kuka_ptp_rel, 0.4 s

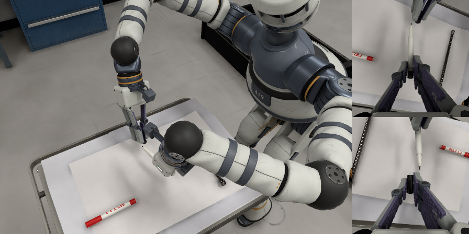R joints 147 24 61 88 -48 -55 124, 495 -24 861, 10 42 -90, 96 20 20, 12. L joints 122 36 102 82 110 90 -23, 487 110 875, -4 -40 -92, -95 -27 16, 12. Torso joints 355. Camera 673 486 1512, -33 -59 -74, -87 50 -1

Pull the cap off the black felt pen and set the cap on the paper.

R: PTP_REL {A1 3.03, A2 0.53, A3 -4.37, A4 11.01, A5 -4.65, A6 7.31, A7 11.73}
R: GRIP(7.2)
L: PTP_REL {A1 0.15, A2 0.01, A3 0.06, A4 0.06, A5 0.03, A6 0.08, A7 0.08}
L: GRIP(9.3)
